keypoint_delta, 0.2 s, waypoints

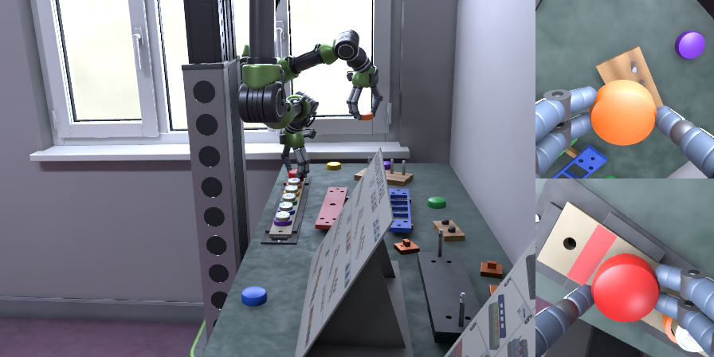R 66 510 1721, 5 100 0, 53 -3 -85, 43, tips 0 -31 145, 12 31 146, -12 29 146. L 303 341 1789, 0 100 0, 89 0 46, 43, tips 0 30 145, 12 -29 146, -12 -30 147. Base. Camera 557, -1 29 96, 100 5 0

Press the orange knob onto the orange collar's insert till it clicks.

R500500500496501507504501494t500496500i500503500m500505500 L500500500486500493513500507t500486496i500512498m500513497 B500500500
